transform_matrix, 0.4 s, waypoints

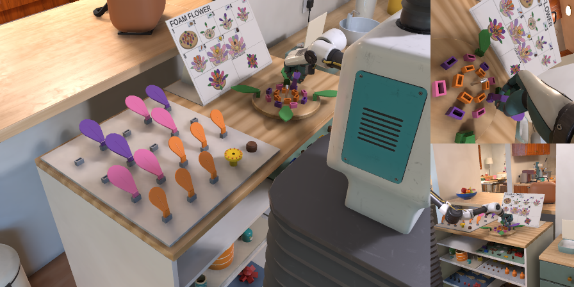R 495 -586 62, 14 -34 -93, 99 12 10, 4, tips 16 33 124, 16 59 125, 7 45 62, -10 43 56, -22 42 51. Base. Camera -156 610 774, 52 -61 -59, -77 -64 -2
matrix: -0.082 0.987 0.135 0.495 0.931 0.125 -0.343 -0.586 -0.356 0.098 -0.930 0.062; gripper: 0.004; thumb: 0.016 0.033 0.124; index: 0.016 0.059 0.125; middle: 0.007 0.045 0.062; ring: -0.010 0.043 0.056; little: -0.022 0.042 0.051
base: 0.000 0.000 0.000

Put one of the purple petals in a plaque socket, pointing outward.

matrix: -0.115 0.989 0.093 0.497 0.855 0.146 -0.498 -0.581 -0.506 0.022 -0.862 0.059; gripper: 0.000; thumb: 0.017 0.040 0.122; index: 0.017 0.053 0.123; little: -0.021 0.041 0.052
